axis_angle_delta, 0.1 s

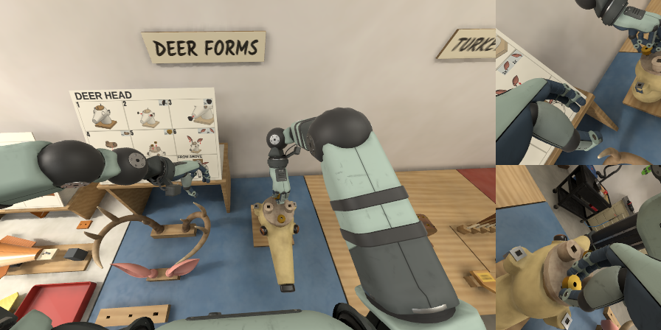R 433 -127 244, -1 9 -100, -99 -13 0, 18, tips 13 23 105, 20 53 106, 5 55 105, -8 36 47. L 411 118 352, -11 -23 -97, -90 43 0, 41, tips 13 -13 105, 20 -66 105, 5 -66 105, -8 -34 55. Base. Head -3 48. Camera 134 -3 751, 66 -4 -75, -5 -100 0

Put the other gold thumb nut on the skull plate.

right position: 0.0 -0.1 -0.2; gripper: 0.3; thumb: 0.1 1.3 -0.3; index: 0.0 -0.6 -0.2; middle: 0.0 -0.7 -0.3; ring: 0.0 -0.1 0.0
left position: 0.0 0.0 0.0; rotation: 0.35 0.94 0.01 0.1; thumb: 0.0 0.0 0.0; index: 0.0 0.0 0.0; middle: 0.0 0.0 0.0; ring: 0.0 0.0 0.0
base: 0.0 0.0 0.0
